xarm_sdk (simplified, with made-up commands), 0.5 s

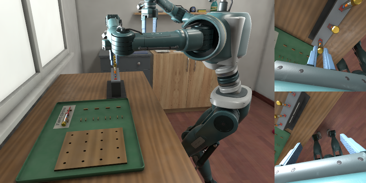R 416 -3 331, 0 0 -100, 0 -100 0, 110. L 480 249 186, 0 0 -100, -51 -86 0, 17. Base. Camera -187 1048 442, 51 -77 -38, -84 -55 0
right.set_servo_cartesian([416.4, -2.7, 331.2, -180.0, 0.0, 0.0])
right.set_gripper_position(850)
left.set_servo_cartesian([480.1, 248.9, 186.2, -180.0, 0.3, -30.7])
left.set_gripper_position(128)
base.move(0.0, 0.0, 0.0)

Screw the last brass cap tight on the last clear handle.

right.set_servo_cartesian([416.6, -2.5, 330.9, -180.0, 0.0, 0.0])
left.set_servo_cartesian([480.1, 249.0, 185.2, -180.0, 0.3, -30.7])
left.set_gripper_position(247)
